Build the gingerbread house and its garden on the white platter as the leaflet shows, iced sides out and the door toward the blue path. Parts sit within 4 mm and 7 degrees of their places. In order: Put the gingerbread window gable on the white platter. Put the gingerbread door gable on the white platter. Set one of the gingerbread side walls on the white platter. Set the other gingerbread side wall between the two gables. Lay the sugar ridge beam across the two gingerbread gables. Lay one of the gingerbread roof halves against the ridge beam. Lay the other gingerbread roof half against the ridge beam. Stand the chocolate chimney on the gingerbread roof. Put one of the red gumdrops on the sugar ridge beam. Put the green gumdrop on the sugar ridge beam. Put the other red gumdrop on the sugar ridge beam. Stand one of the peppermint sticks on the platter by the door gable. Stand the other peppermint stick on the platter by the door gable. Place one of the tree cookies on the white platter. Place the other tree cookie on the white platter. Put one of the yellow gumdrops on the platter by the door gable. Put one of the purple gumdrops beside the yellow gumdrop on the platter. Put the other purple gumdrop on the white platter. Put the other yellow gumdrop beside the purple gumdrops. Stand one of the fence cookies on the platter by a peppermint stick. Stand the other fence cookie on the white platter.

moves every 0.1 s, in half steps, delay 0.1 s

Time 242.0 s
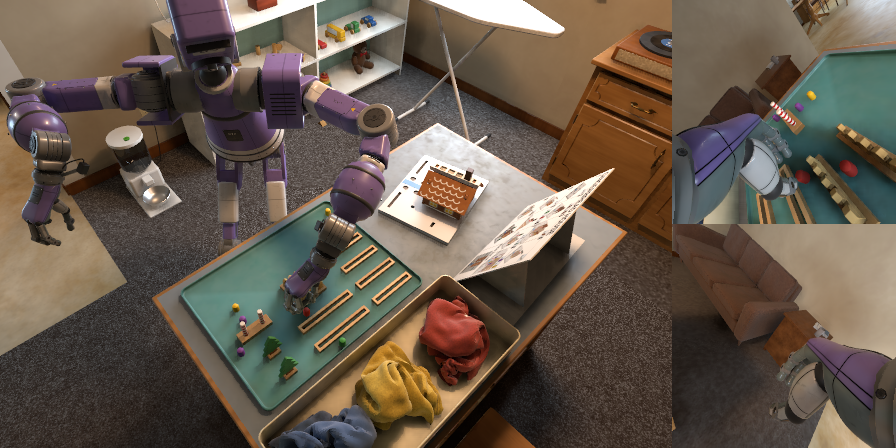C549 R327705418500600500458500409033t515522625i524571626m506571625r490540566e292662502 L479736385506599484584503553029t515475624i524431625m506431625r490460566e526662466

hold
hold
L500500500
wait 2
L500504500e497494495
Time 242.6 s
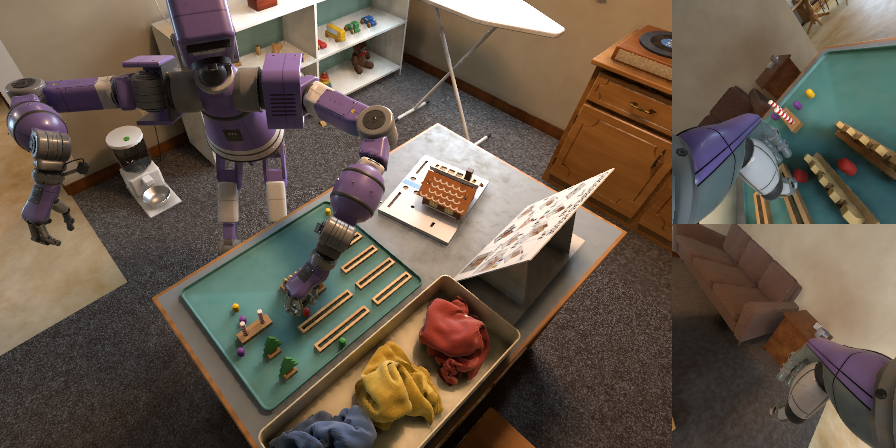C549 R327705418500600500458500409033t515522625i524571626m506571625r490540566e292662502 L479737385506598484584503553029t515475624i524431625m506431625r490460566e526663466

L502508500
L502512500e496496497
L504518501
L504522501500502500500
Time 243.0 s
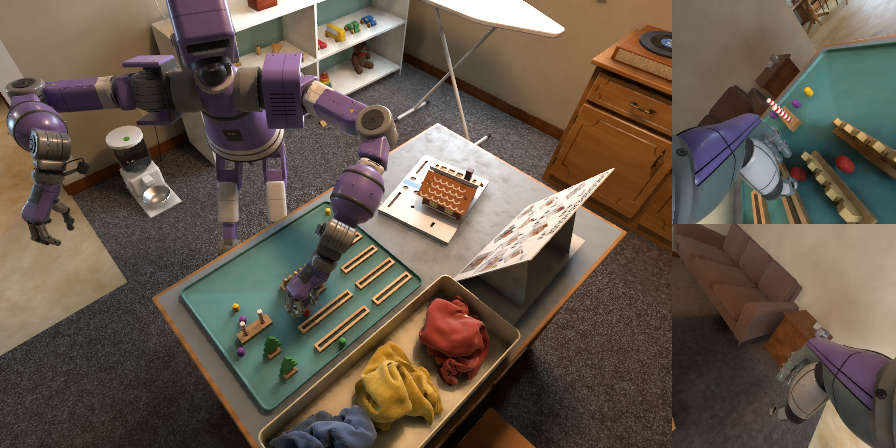C549 R327704418500600500458500409033t515522625i524571626m506571625r490540566e292662502 L479739385506598484584503553029t515475624i524431625m506431625r490460566e525662465

L504524503
L502516500e497502495
L502516502
L500510500
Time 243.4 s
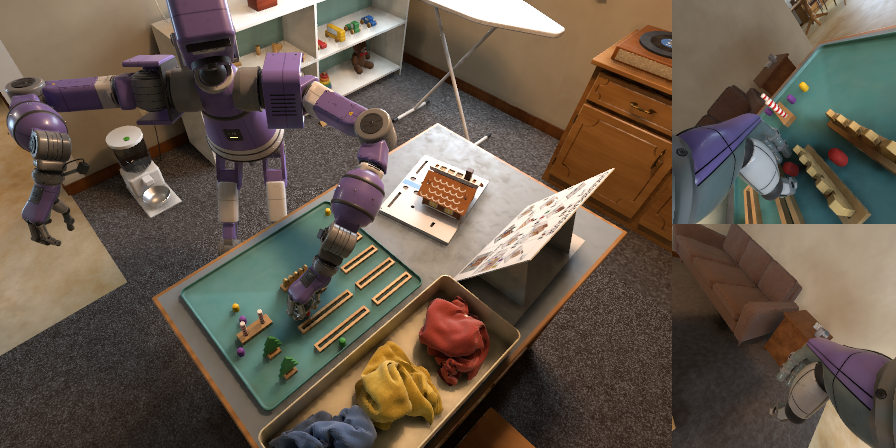C549 R327705418500600500458500409033t515522625i524571626m506571625r490540566e292662502 L480743385506598484585503553029t515475624i524431625m506431625r490460566e525664465

L500506500e497494495
hold
hold
hold
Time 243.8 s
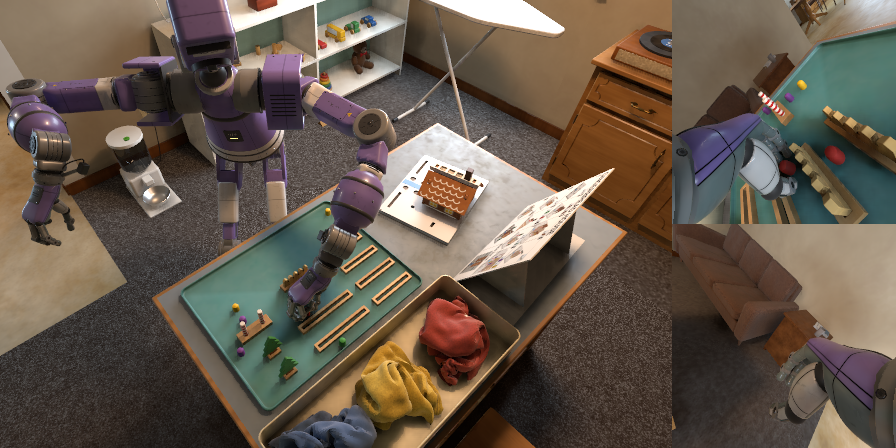C549 R327705418500600500458500409033t515522625i524571626m506571625r490540566e292663502 L480745385506598484585503553029t515475624i524431625m506431625r490460566e524663464

hold
Lt500498500i500503500m500503500
Lt500496500i500505500m500505500
hold
Lt500496500i500505500m500505500
